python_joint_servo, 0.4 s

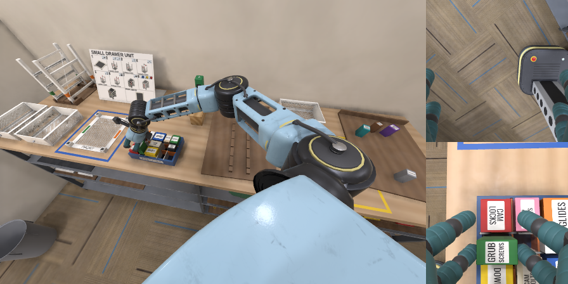R joints 82 24 -99 75 -105 49 -70, 624 -44 888, 40 28 -87, 60 -80 1, 38, tips 19 -27 131, 19 27 131, -19 25 131, -19 -25 131. L joints 3 104 18 105 -70 106 -70, 378 427 1142, 0 0 -100, 0 -100 0, 112, tips 19 66 131, 19 -66 131, -19 -66 131, -19 66 131. Torso joints 707. Base. Head -41 53. Camera 110 -48 1399, 45 -40 -80, -66 -75 0
right.servo_j([1.429, 0.418, -1.722, 1.303, -1.830, 0.850, -1.223])
right.gripper.move(0.038)
right.move_thumb(0.019, -0.027, 0.131)
right.move_index(0.019, 0.027, 0.131)
right.move_middle(-0.019, 0.025, 0.131)
right.move_ring(-0.019, -0.025, 0.131)
left.servo_j([0.053, 1.816, 0.313, 1.839, -1.225, 1.846, -1.222])
left.gripper.move(0.112)
left.move_thumb(0.019, 0.066, 0.131)
left.move_index(0.019, -0.066, 0.131)
left.move_middle(-0.019, -0.066, 0.131)
left.move_ring(-0.019, 0.066, 0.131)
torso.move(0.707)
base.move(0.000, 0.000, 0.000)
head.move(-0.724, 0.921)

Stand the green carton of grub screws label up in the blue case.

right.servo_j([1.408, 0.408, -1.728, 1.281, -1.840, 0.829, -1.228])
right.move_thumb(0.019, -0.028, 0.131)
right.move_middle(-0.019, -0.005, 0.117)
right.move_ring(-0.019, 0.005, 0.117)
head.move(-0.721, 0.920)
